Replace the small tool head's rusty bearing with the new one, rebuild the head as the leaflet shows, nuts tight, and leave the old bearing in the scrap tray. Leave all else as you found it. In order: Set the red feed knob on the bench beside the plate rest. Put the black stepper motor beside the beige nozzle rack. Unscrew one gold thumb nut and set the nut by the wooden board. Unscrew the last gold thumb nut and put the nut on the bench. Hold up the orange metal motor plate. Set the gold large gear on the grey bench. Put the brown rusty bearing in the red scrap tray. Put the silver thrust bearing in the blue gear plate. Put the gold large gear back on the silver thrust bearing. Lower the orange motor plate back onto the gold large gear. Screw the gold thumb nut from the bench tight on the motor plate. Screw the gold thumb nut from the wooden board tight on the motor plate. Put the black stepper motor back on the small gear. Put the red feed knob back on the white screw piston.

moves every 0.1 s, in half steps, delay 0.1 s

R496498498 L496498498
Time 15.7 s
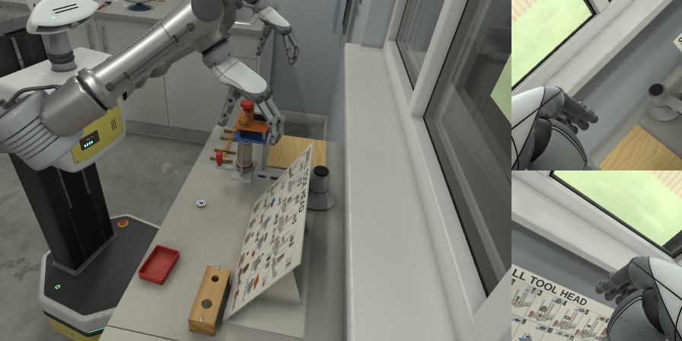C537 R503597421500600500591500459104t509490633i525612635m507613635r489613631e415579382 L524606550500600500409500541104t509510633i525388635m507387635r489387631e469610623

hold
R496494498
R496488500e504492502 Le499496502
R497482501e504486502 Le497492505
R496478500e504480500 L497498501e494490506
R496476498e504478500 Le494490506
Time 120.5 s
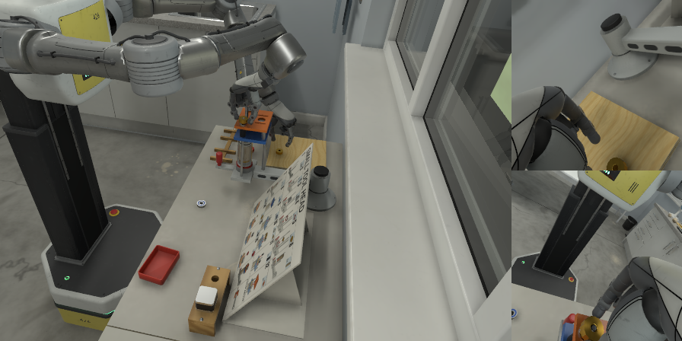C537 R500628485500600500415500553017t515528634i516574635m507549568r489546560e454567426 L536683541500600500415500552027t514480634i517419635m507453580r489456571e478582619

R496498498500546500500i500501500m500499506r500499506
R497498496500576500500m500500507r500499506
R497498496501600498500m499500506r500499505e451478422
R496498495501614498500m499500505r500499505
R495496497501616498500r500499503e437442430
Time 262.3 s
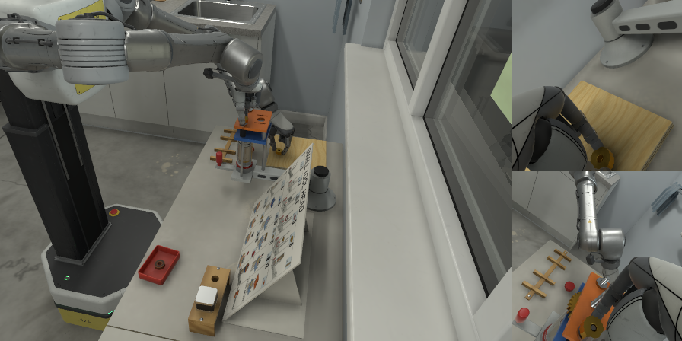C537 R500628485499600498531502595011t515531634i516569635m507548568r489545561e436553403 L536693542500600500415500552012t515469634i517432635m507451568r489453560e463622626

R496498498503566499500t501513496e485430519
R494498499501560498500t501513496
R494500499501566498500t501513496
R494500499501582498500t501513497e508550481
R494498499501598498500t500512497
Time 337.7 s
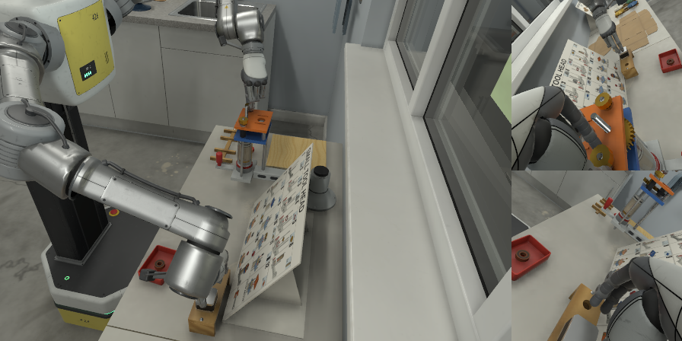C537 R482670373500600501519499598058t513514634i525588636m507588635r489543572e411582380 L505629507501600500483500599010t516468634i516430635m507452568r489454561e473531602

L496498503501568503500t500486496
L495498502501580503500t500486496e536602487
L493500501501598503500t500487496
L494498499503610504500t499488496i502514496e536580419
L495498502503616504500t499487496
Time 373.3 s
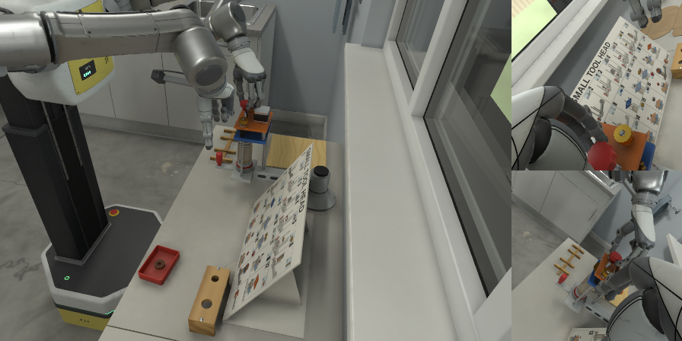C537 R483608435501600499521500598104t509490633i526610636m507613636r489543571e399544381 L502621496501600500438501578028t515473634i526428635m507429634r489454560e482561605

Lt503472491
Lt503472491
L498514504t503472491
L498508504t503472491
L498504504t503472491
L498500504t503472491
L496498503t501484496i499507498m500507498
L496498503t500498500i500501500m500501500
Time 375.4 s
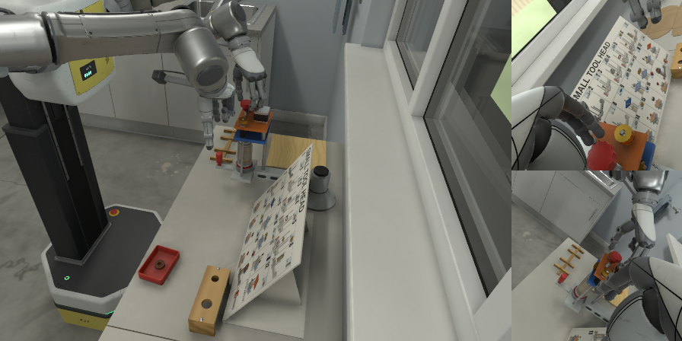C537 R483608435501600499521500598104t509490633i526610636m507613636r489543571e399544381 L502620496500600500438500578051t513483634i526416635m507416635r489457571e482560605

L496454503
L498464504
L499480502
hold
hold
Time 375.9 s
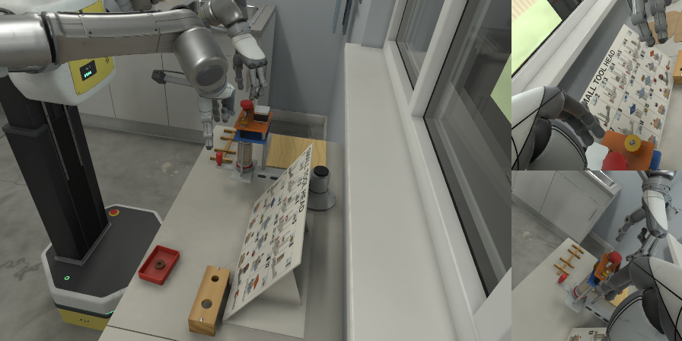C537 R483608435501600499521500598104t509490633i526610636m507613636r489543571e399544381 L502611496500600500438500578051t513483634i526416635m507416635r489457571e480554606

hold
L499496522t499503500i500496500m500496500
L502494547t499506500i500493500m500493500
L505490575t498509500i500490500m500490500e474492566
L507488594t498511500i500490500m500490500e464488581
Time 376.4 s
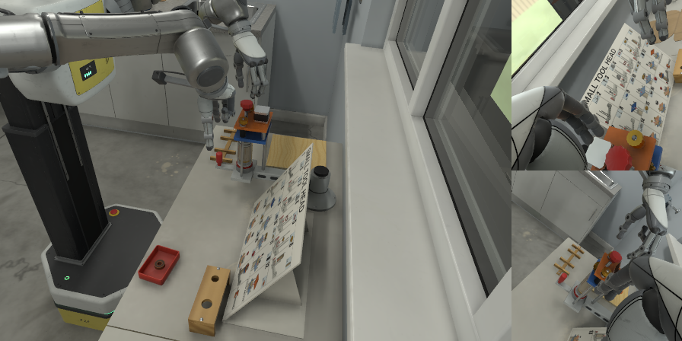C537 R483608434501600500521500598104t509490633i526610636m507613636r489543571e399544381 L502611500500600500438500578057t513486634i526412635m507412635r489457571e479554610

L508486604t498511500i500489500m500489500e455488589
L510486609t498511500i500489500m500489500e449490588
L510486609t498511500i500489500m500489500e443490585
L510486609t498510499i500491500m500490500e439490581
L510486609t499507499m500493500e436490574
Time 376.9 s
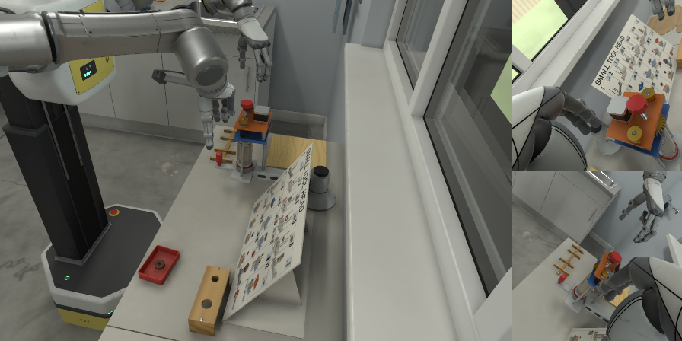C537 R483608435501600500521500598104t509490633i526610636m507613636r489543571e399544381 L505608526501600500438501578093t510503634i526394636m507395635r489457571e466551633

L510486609i500497499m500496500
L510486605
L508486595
L506490574
L503492549i500496499
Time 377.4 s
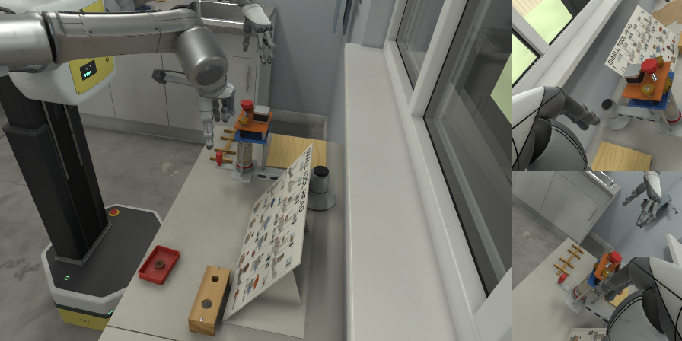C537 R483608435501600499521500598104t509490633i526610636m507613636r489543571e399544381 L508605553500600499438501578104t509510633i526392636m507388635r489457571e448549651

L501496523
L499498506
hold
hold
hold
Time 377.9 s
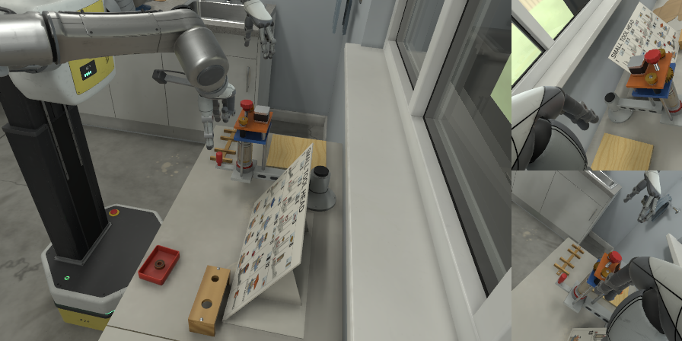C537 R483608435501600499521500598104t509490633i526610636m507613636r489543571e399544381 L509604560500600500438500578104t509510633i526388635m507388635r489457571e444549654

hold
hold
R497498501 L496498498
hold
hold
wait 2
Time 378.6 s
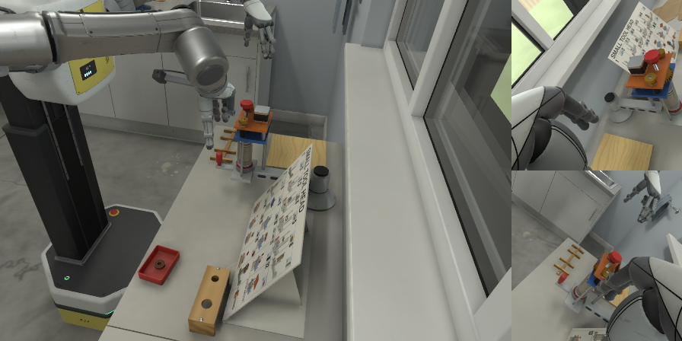C537 R483608435501600499521500598104t509490633i526610636m507613636r489543571e399544381 L509604560500600500438500578104t509510633i526388635m507388635r489457571e444549654

hold
hold
hold
hold
hold
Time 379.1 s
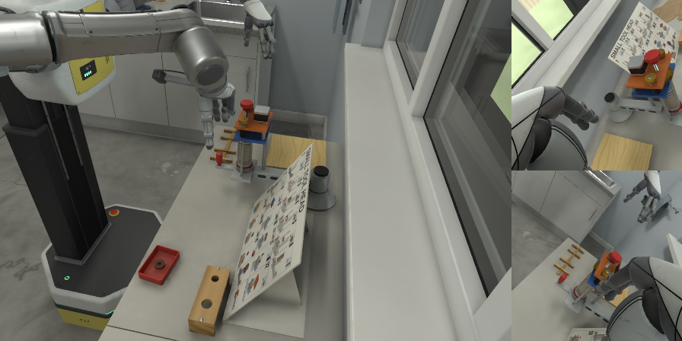C537 R483608435501600499521500598104t509490633i526610636m507613636r489543571e399544381 L509604560500600500438500578104t509510633i526388635m507388635r489457571e444549654

done
